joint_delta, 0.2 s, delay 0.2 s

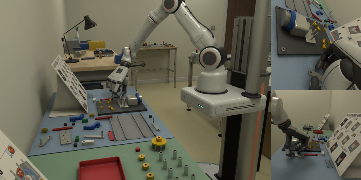R joints 53 34 105 33 62 -149, 481 -330 822, 6 -6 -100, 72 69 0, 10, tips 24 44 154, 25 89 157, 9 61 98, -14 58 86, -31 56 78. Torso joints 505. Base. Camera 804 1018 1264, -29 -92 -28, -95 31 -2

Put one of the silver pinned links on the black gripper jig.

R500503487480519511501t500500500i500500500m500501507r500500505l501500506
